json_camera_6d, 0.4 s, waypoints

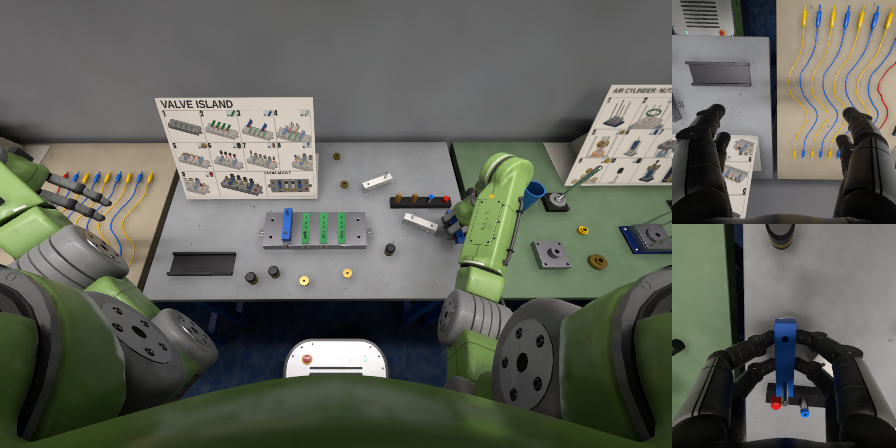R 345 18 786, 0 46 89, -99 14 -7, 15, tips 19 -14 146, 18 17 146, -18 16 146, -18 -15 145. L -574 -32 591, 0 47 88, -100 0 0, 126, tips 18 74 147, 18 -74 147, -18 -74 147, -18 74 147. Base. Head 0 62. Camera 760, 0 -47 -88
{"right": {"position": [0.345, 0.018, 0.786], "rotation": [0.155, 0.875, -0.458, -0.988, 0.139, -0.069], "gripper": 0.015, "thumb": [0.019, -0.014, 0.146], "index": [0.018, 0.017, 0.146], "middle": [-0.018, 0.016, 0.146], "ring": [-0.018, -0.015, 0.145]}, "left": {"position": [-0.574, -0.032, 0.591], "rotation": [-0.001, 0.883, -0.469, -1.000, -0.002, -0.001], "gripper": 0.126, "thumb": [0.018, 0.074, 0.147], "index": [0.018, -0.074, 0.147], "middle": [-0.018, -0.074, 0.147], "ring": [-0.018, 0.074, 0.147]}, "base": [0.000, 0.000, 0.000], "head": [0.001, 1.082]}

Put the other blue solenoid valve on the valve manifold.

{"right": {"position": [0.266, -0.028, 0.756], "rotation": [0.157, 0.876, -0.456, -0.988, 0.140, -0.073], "gripper": 0.001, "thumb": [0.018, 0.016, 0.128], "index": [0.018, -0.024, 0.119], "middle": [-0.018, -0.025, 0.120], "ring": [-0.018, 0.025, 0.119]}, "left": {"position": [-0.575, -0.032, 0.591], "rotation": [0.007, 0.882, -0.472, -1.000, 0.006, -0.004], "gripper": 0.126, "thumb": [0.018, 0.074, 0.147], "index": [0.018, -0.074, 0.147], "middle": [-0.018, -0.074, 0.147], "ring": [-0.018, 0.074, 0.147]}, "base": [0.000, 0.000, 0.000], "head": [0.000, 1.081]}
